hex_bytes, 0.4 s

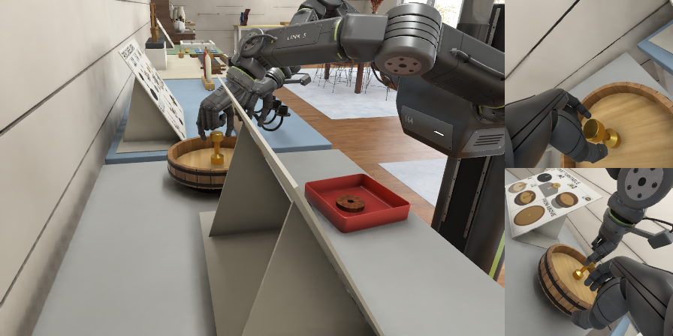R 7 258 869, -21 94 -27, -58 -34 -74, 40, tips 13 13 105, 18 65 105, 4 65 105, -10 65 102, -23 68 92. L -77 257 761, 0 100 0, 89 0 46, 29, tips 13 -11 105, 13 -68 106, 5 -37 63, -8 -34 55, -18 -33 50. Base. Camera 366, 0 41 91, 100 -1 0

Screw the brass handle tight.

80080080080080080080C800800800800800800800800800800800800800800800800800800800800800C897F47AE8017F387D800800800800800800800800800800800800800
